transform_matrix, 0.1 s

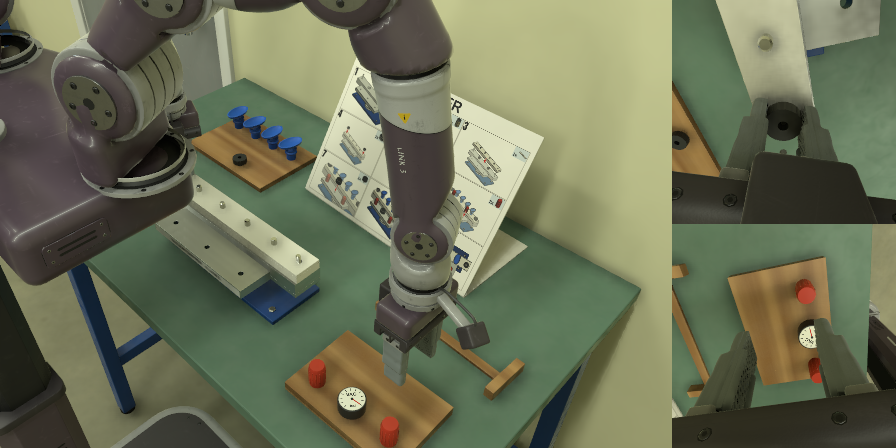R 210 -495 173, 0 0 -100, -100 0 0, 50. L 267 96 136, 0 0 -100, -92 38 0, 28. Base. Camera -219 -786 838, 54 53 -65, 70 -71 0
right matrix: 0.004 -1.000 0.001 0.210 -1.000 -0.004 0.001 -0.495 -0.001 -0.001 -1.000 0.173; gripper: 0.050
left matrix: -0.384 -0.923 0.000 0.267 -0.923 0.384 0.000 0.096 0.000 0.000 -1.000 0.136; gripper: 0.028
base: 0.000 0.000 0.000

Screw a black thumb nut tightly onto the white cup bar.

left matrix: -0.683 -0.731 -0.001 0.268 -0.731 0.683 0.001 0.096 0.000 0.001 -1.000 0.135; gripper: 0.024
